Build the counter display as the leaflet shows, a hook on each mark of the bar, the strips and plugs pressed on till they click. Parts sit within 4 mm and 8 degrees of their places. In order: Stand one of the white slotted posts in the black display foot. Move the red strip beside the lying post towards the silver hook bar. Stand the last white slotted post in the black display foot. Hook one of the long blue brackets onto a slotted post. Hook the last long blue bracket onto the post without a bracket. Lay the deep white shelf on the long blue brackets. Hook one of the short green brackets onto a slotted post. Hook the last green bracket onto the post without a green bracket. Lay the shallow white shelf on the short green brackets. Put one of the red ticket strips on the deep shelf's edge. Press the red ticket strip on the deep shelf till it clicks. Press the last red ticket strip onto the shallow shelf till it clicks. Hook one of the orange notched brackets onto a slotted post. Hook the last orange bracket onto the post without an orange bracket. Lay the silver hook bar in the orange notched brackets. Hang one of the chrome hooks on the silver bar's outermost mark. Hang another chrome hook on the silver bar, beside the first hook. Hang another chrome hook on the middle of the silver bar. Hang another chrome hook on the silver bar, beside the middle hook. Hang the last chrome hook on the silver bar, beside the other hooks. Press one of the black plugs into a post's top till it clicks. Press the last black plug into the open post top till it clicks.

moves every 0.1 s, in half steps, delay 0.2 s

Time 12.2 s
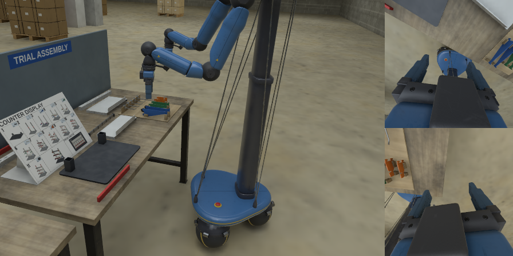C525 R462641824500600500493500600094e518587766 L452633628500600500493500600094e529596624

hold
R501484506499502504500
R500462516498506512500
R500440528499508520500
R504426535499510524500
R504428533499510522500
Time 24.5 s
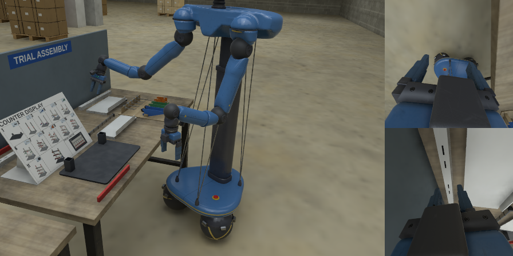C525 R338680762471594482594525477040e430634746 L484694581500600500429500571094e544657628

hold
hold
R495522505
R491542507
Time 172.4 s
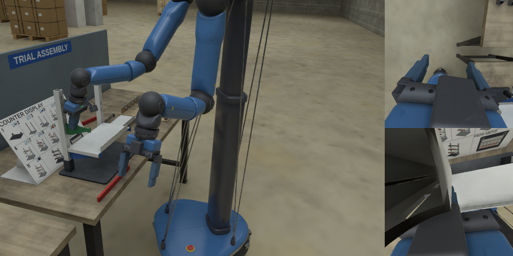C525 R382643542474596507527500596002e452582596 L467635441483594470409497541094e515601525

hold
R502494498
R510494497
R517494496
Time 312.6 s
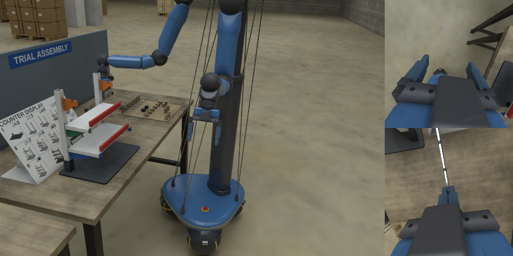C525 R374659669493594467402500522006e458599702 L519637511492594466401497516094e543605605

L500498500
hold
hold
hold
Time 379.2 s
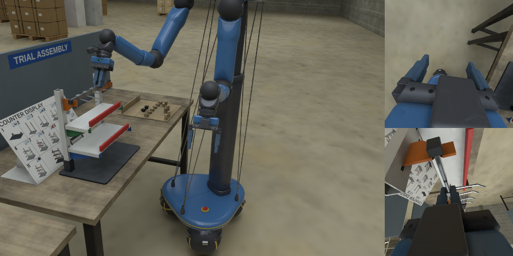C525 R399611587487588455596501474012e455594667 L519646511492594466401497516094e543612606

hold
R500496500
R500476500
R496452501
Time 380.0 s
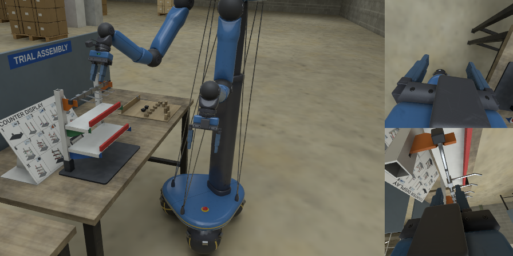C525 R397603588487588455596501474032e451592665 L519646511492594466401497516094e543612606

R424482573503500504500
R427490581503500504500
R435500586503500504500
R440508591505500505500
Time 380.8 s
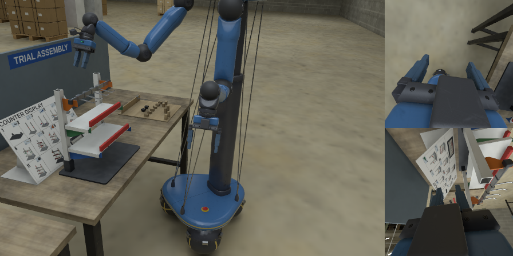C525 R368598621481589459596508474032e437589677 L519646511492594466401497516094e543612606

R473536597506500503500
R479538598506502503500
R483540599506502501500
R487542599506500501500
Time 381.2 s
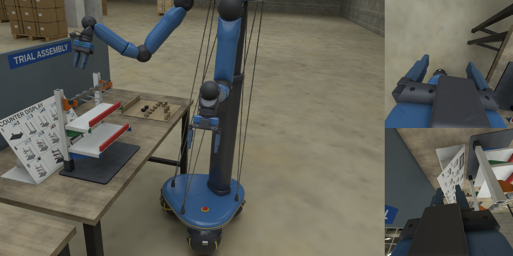C525 R360606645480591463596511475032e437593690 L519646511492594466401497516094e543612606

R489542599
R491542600504500499500
R495544600506500499500
R501546599
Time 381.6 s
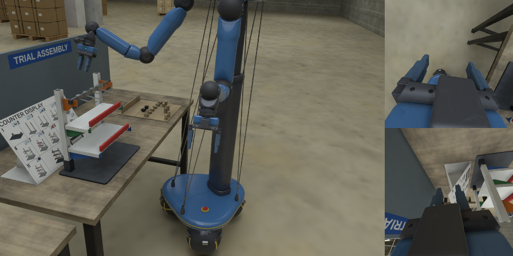C525 R357614664479592466596513475032e439596697 L519646511492594466401497516094e543612606

R508548598504500499500
R514548597504500499500
R516548595504500499500
R518552593504500497500
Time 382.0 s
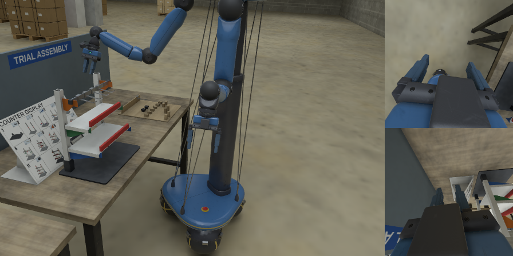C525 R357626689480593469596512476032e444599708 L519646511492594466401497516094e543612606

R520552593502498496500
R525550592
R529550588501500496500
R532550585
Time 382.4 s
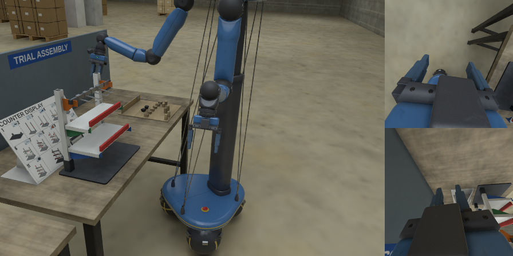C525 R361636707482594470597511477032e447601713 L519646511492594466401497516094e543612606

R534550585501500496500
R536548585501498496500
R537544585501498496500
R542544584499500496500
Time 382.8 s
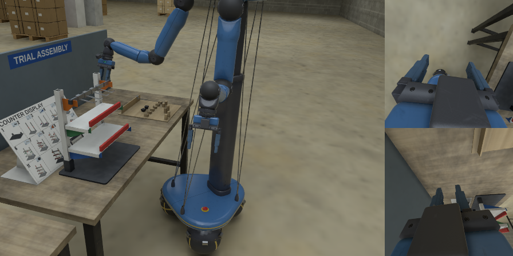C525 R369649729485594470597508477032e452603721 L519646511492594466401497516094e543612606

R548546583496500498500
R552546581496500498500
R559544578494500497500
R561540576494500499500
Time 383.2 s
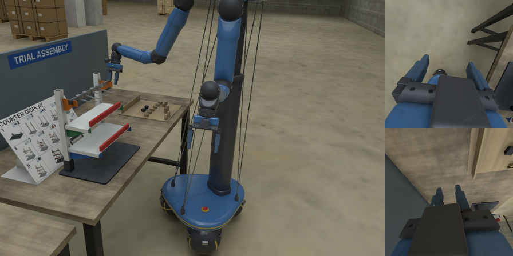C525 R377657745487594468597505478032e455603726 L519646511492594466401497516094e543612606

R565538575494500499500
R570536571492500501500
R576530566490502503500
R577522560490502503500
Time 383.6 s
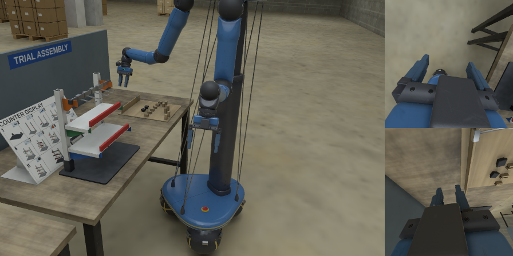C525 R392668764488592462597503477032e459602735 L519646511492594466401497516094e543612606

R567514547494502503500
R548508532496502503500
R526502515
hold
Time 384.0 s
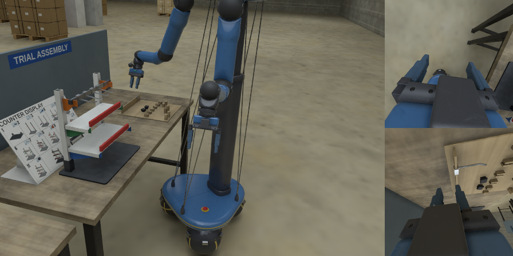C525 R406672775485589457597504476032e464602740 L519646511492594466401497516094e543612606

hold
hold
R503520492
R508540485498502500500
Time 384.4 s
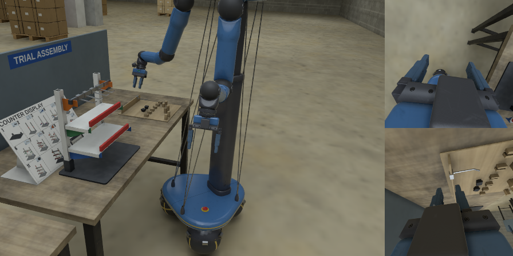C525 R410672777484588456597505475032e465602741 L519646511492594466401497516094e543612606

R508546483
R504540488
R499534492
R499530494
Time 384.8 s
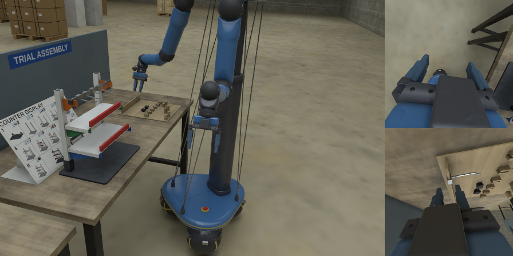C525 R411679774484588455597504474032e465602740 L519646511492594466401497516094e543612606

R499528496
R498526498
R498516498
hold
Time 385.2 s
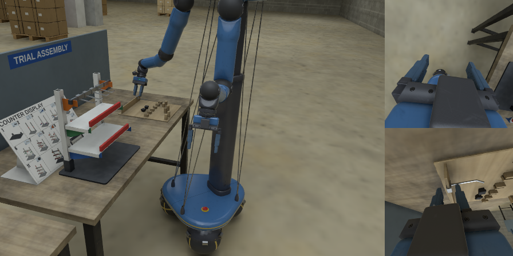C525 R410687773484588455597504475032e464601742 L519646511492594466401497516094e543612606

hold
hold
hold
hold
R502498500
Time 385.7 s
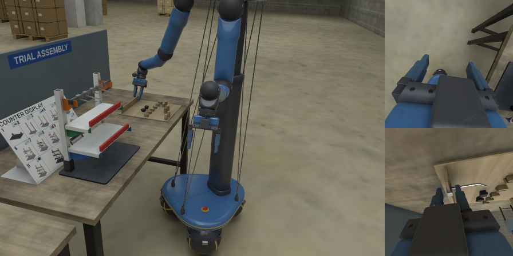C525 R410689772484588455597504475032e463600743 L519646511492594466401497516094e543612606

hold
hold
hold
R500500500500500500468
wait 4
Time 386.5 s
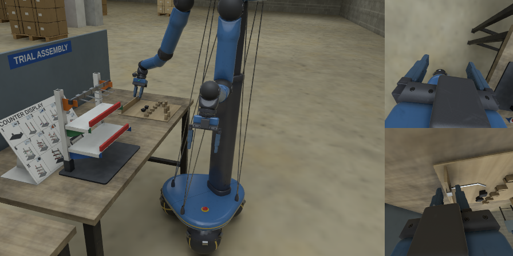C525 R410689772484588455597504474032e463600742 L519646511492594466401497516094e543612606

hold
hold
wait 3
R500476500
R499452496
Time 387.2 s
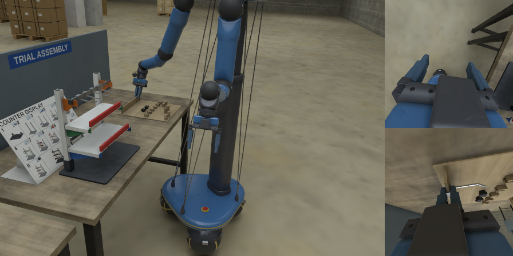C525 R411689772484588455597504475012e463600742 L519646511492594466401497516094e543612606

R499436480502500500500
R501430458502498498500
R505444428504496497500
R508462404504494497500
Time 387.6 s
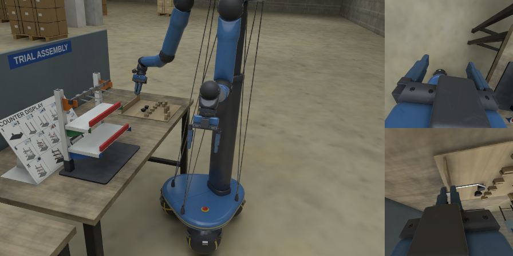C525 R410680771484588456597505475012e467604737 L519646511492594466401497516094e543612606

R511470395504494497500
R511470397505496495500
R511468399505496495500
R511466399505494495500
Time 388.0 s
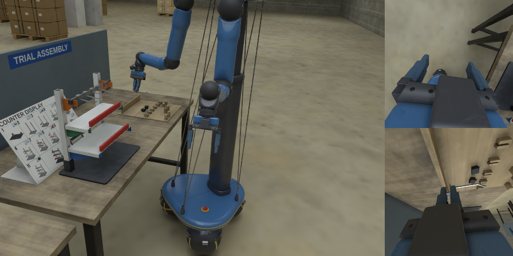C525 R412670752488591460598503478012e476610721 L519646511492594466401497516094e543612606

R509466398504494497500
R511468401502494496500
R510472419502496496500
R507478442
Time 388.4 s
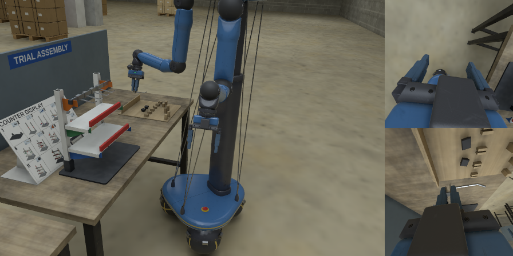C525 R414663731493593464598501482012e486612710 L519646511492594466401497516094e543612606

R504488470500498498500
R501496490
hold
hold
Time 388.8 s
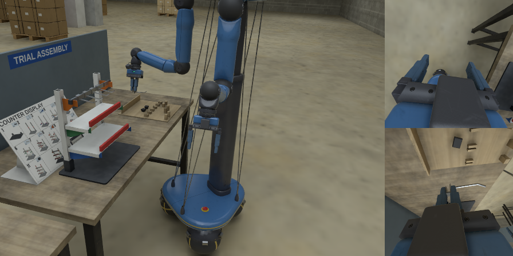C525 R415658717495594466599499484012e491612707 L519646511492594466401497516094e543612606

B500500499
B496496490
B490489473
B484482457
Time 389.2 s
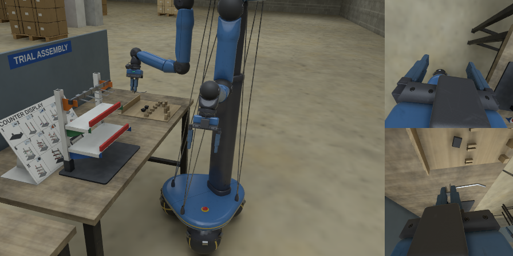C525 R415658718495594466599499484012e491612708 L518646511492594466401497516094e543612606

R501502510 B480478446
B478476441
B479477443
B483481453
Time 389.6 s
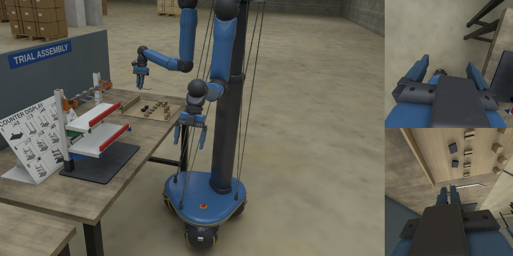C525 R426658744491594467596499470012e500612726 L498647526487594468405497530094e535612618

B489488468
B496496486
hold
hold
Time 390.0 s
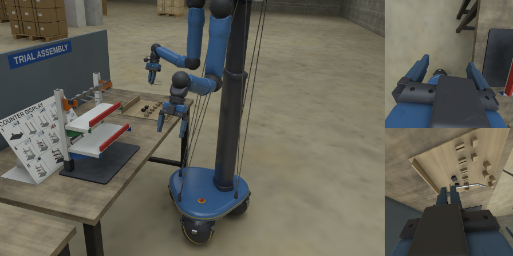C525 R437658767486593467591499459012e507612737 L484645542483594469409497541094e532612626

hold
hold
hold
hold
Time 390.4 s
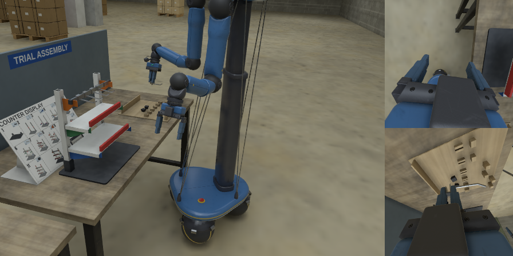C525 R437658766487594468591499459012e508612737 L483647540483594470409497541094e532612625

hold
hold
hold
R488492470499498504500
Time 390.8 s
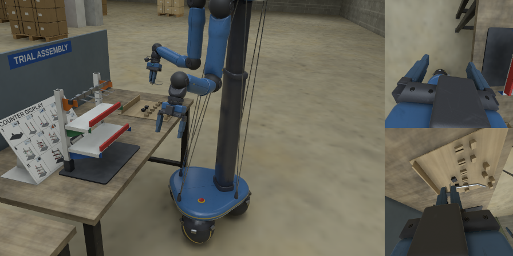C525 R438658767487594468591499459012e508612737 L483646541483594470409497541094e532612626

R475482440497498506500
R468474421497496508500
R465466409497496510500
R466460403497496510500
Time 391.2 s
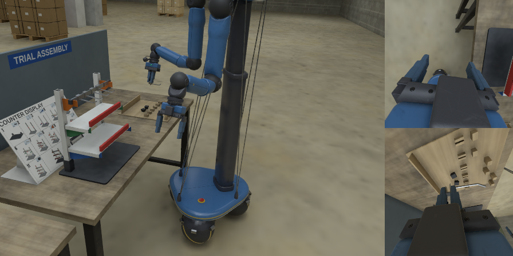C525 R435656760485593468592501460012e509612736 L483646541483594470409497541094e532612625

R468456403495498509500
R472456406495498507500
R474454406495496507500
R474450406495496507500
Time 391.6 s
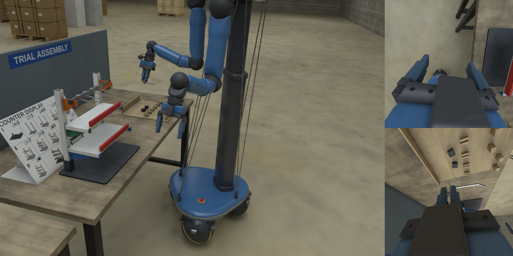C525 R427648740480592466592506462012e513612735 L483646541483594470409497541094e532612625

R476448406497496506500
R476448406497498506500
R474446406496498503500
R478446406496496503500
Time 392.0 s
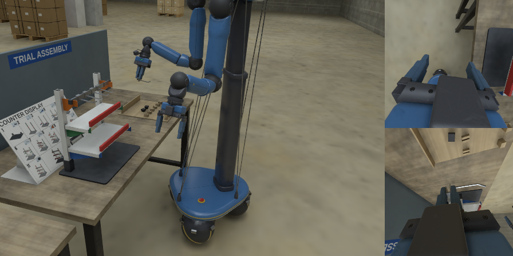C525 R422638720477590464593510464012e510612737 L483646541483594470409497541094e532612625

R482446407498496504500
R482446407
R482446405498498502500
R484448405496496501500
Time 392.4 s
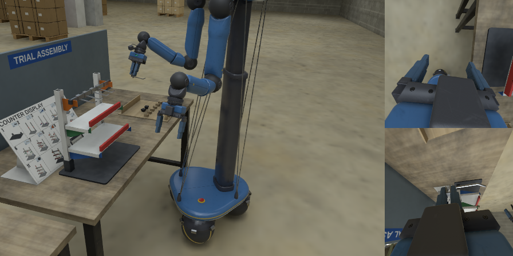C525 R417627699475589462593512466012e501612736 L483646541483594470409497541094e532612625

R486450407
R484450405498498500500
R484452403498496500500
R484454403
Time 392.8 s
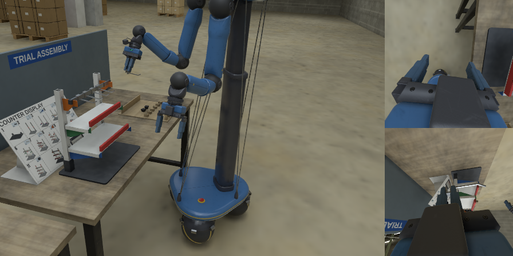C525 R414615678475588460594512468012e488610728 L483646541483594470409497541094e532612625

R486458403496498498500
R489464400496498498500
R489468398498496498500
R491474396499496496500
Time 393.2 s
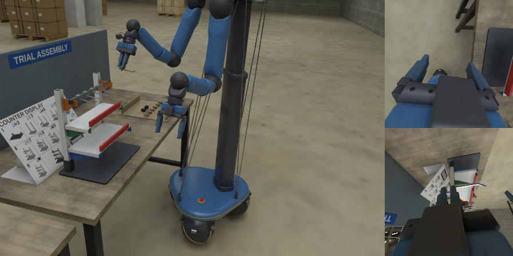C525 R410606657476588459595511469012e475604716 L483646541483594470409497541094e532612625

R493480394497498496500
R493484394497498496500
R491488394497498496500
R491500396497498494500
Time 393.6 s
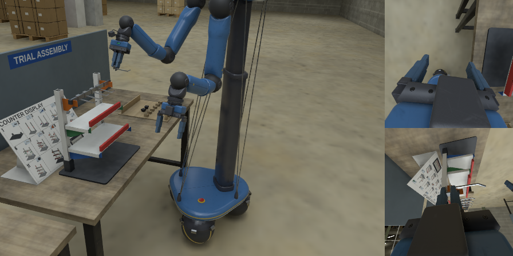C525 R408600634480588457596508471012e468595702 L483646541483594470409497541094e532612625

R493510400497498494500
R494512419497498494500
R495512443499498496500
R498508471
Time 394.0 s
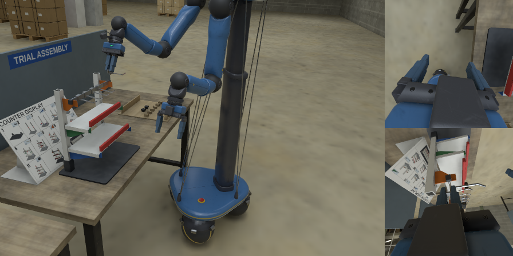C525 R407600610485588456596502473012e463584689 L483646541483594470409497541094e532612625

R499502494
hold
hold
hold
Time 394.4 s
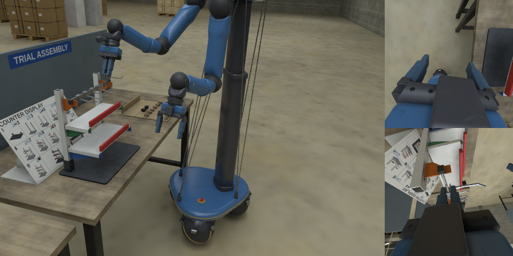C525 R406602602487588455596500474012e462579684 L483646541483594470409497541094e532612625

hold
R498500500
hold
R500500502
